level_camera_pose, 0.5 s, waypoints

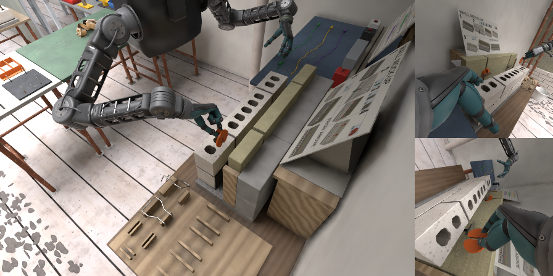R 0 620 530, 55 73 -42, 60 0 80, 1, tips 15 35 124, 16 57 125, 6 45 62, -10 43 56. L 280 632 1045, -61 70 -37, -44 9 89, 96, tips 15 12 123, 21 -106 124, 4 -106 125, -13 -107 122. Base. Camera 1672, -5 78 63, 100 6 0
R500655382555573458560500580001t500500500i500500500m500500500r500500500 L570658511439570463456509589096t500500500i500500500m500500500r500500500 B500500500

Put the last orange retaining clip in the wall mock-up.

R520658390553575460560500580001t503526489i505475488 B500499500
